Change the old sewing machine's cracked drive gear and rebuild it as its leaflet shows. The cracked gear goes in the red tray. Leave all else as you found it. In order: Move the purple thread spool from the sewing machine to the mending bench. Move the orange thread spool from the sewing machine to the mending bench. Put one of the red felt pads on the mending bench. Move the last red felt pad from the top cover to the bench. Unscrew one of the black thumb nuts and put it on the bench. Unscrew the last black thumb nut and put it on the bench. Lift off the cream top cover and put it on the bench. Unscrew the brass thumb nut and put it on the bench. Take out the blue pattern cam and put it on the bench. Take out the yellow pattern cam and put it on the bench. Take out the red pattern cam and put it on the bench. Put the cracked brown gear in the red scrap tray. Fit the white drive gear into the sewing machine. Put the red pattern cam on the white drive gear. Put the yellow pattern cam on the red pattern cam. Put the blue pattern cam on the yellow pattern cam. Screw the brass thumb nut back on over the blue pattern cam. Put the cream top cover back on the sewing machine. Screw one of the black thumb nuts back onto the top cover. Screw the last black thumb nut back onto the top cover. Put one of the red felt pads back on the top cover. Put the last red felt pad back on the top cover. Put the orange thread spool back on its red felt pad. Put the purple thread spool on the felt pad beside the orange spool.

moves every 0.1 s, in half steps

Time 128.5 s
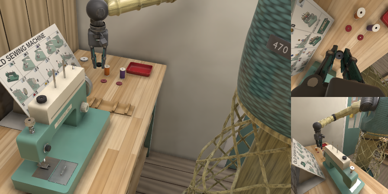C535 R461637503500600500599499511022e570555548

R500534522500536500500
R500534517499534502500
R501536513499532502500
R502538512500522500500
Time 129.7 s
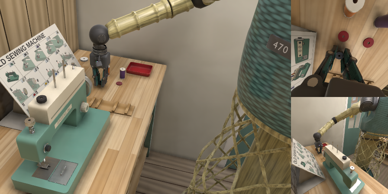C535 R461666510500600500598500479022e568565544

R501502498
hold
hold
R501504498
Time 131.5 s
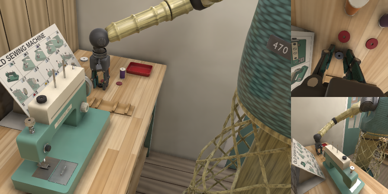C535 R461669509500600500598500479038e568567543

R501464498500510500500
R501450498500512500500
R501442498500516500500e516494502
R499434497500518500500
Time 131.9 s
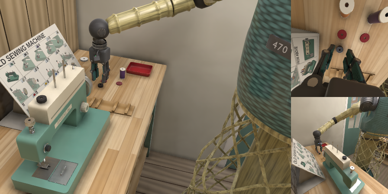C535 R461657509500600500595500468038e571565544

R498432495500518500500
R500432489501522498500e511498500
R500434483501528498500
R500436474500532500500
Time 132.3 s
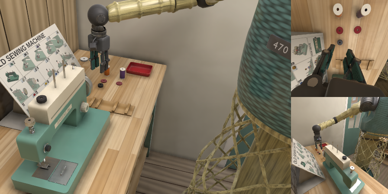C535 R461642507500600500587500451038e574565544

R500436468500534500500e499508497
R499438465501534498500
R498438462501536498500
R498438461500536500500e488512493
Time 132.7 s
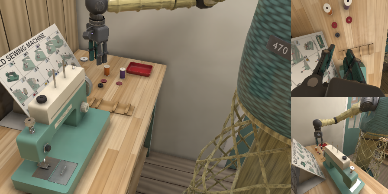C535 R461628499500600500571500429038e573566544

R499438459500536500500
R499438459500536500500
R499438459500536500500e476510495
R500438461499536497500e474498500
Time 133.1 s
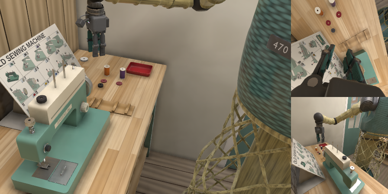C535 R461614490499600500548501412038e569569542

R501438464499534497500e471468512
R501438464500534500500e469454518
R498440461500536500500e465448518
R495442459500536500500
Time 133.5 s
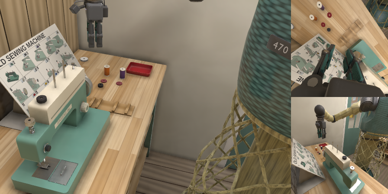C535 R461601482500600501523501403038e562560546

R494446457500534500500e457474505
R492452454498536499500e453456509
R493456452498536499500e450450508
R492462445500536500500
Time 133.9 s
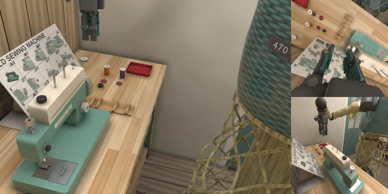C535 R459590472500600500495500400038e552551547

R487468435500536500500
R482476426498534499500
R479484423498534499500
R477492418500536500500
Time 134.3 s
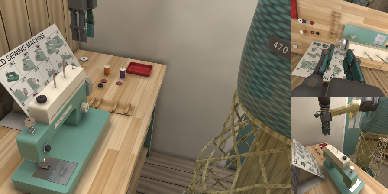C535 R455586455500600501468501405038e536543546

R476496415500536500500
R477498411498536499500
R478500409497536501500
R478500409497536501500
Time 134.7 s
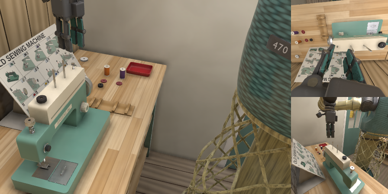C535 R450586436500600501443501418038e514525540

R477498411497536501500
R478498409500536500500
R478498409500534500500
R478500409497534501500e414410423
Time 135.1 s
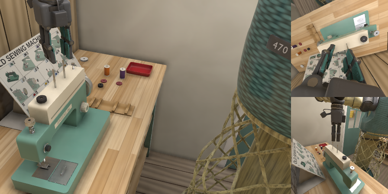C535 R445586416501600501423501436038e492504526

R478500409497536501500
R477498416497534501500
R481500424497530501500
R484510438497528501500
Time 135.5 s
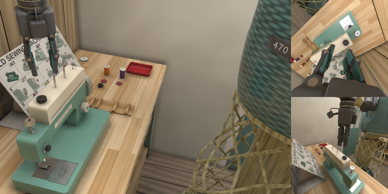C535 R441586398500600501410501457038e476488508

R487520452497526501503
R492530471497522501500
R494538487500518500495
R497544497500516500500e487518489
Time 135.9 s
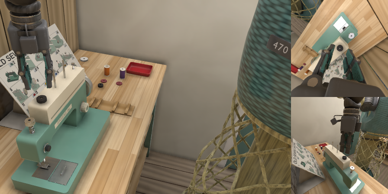C535 R439593393501600501404501473036e469486498

R500544500499514502500
R501536503499512502500
R500524500497508501500
R503514499500504500500
